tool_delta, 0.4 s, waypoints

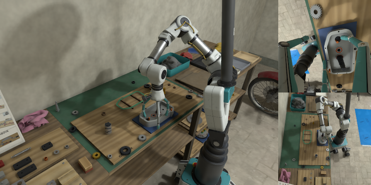R 123 796 913, 6 100 -3, -6 4 100, 128, tips 0 -70 199, 61 35 199, -61 35 199. Base. Camera 872, 2 56 83, 100 -3 0

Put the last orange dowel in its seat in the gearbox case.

R508507488499502505480t500512500i490495500m510495500 B500500500
